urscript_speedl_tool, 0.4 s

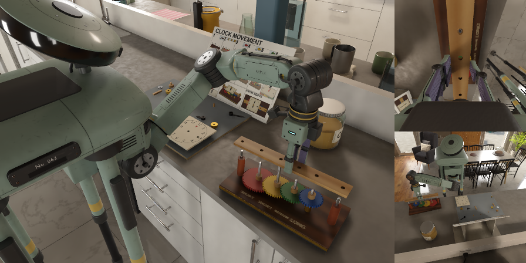R 226 554 589, 0 100 0, -66 0 -75, 39. Base. Camera 719, -3 60 80, 100 5 0

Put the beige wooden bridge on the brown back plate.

speedl(in_tool([0.000, 0.000, 0.017, 0.00, 0.00, 0.00]), a=5)
rq_move(193)
set_base([0.000, 0.000, 0.000])
